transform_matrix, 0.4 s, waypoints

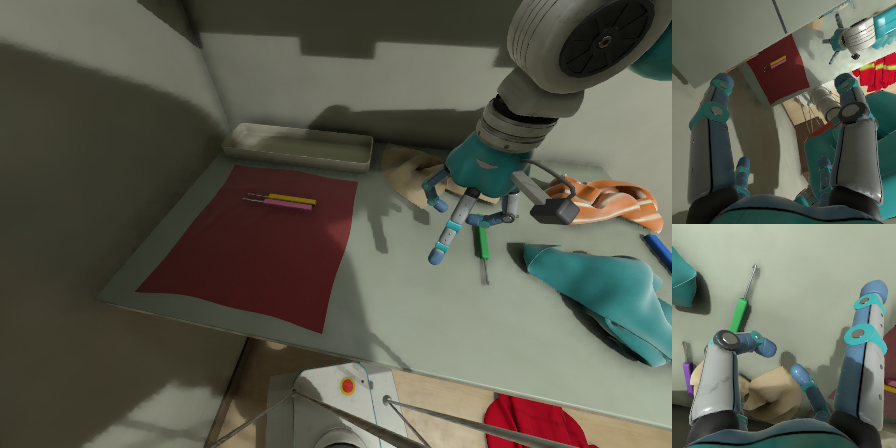R 337 -214 837, 0 0 -100, 68 74 0, 25, tips 0 -20 111, 92 0 113, 0 19 111, -92 0 112. L 417 32 1360, 0 0 -100, 0 -100 0, 126, tips 0 73 123, 73 0 123, 0 -73 123, -73 0 123. Base. Head -8 52. Camera 151 -10 1091, 61 -9 -79, -14 -99 0
right matrix: -0.736 0.677 -0.004 0.337 0.677 0.736 -0.003 -0.214 0.001 -0.005 -1.000 0.837; gripper: 0.025; thumb: 0.000 -0.020 0.111; index: 0.092 0.000 0.113; middle: 0.000 0.019 0.111; ring: -0.092 0.000 0.112
left matrix: 1.000 0.000 -0.004 0.417 0.000 -1.000 0.000 0.032 -0.004 0.000 -1.000 1.360; gripper: 0.126; thumb: 0.000 0.073 0.123; index: 0.073 0.000 0.123; middle: 0.000 -0.073 0.123; ring: -0.073 0.000 0.123
base: 0.000 0.000 0.000
head: -0.140 0.908

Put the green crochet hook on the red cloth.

right matrix: -0.911 0.412 -0.004 0.316 0.412 0.911 -0.001 -0.282 0.003 -0.003 -1.000 0.824; gripper: 0.026; index: 0.095 0.000 0.110; middle: 0.000 0.020 0.111; ring: -0.096 0.000 0.108
left matrix: 1.000 0.000 -0.004 0.417 0.000 -1.000 0.001 0.033 -0.004 -0.001 -1.000 1.360
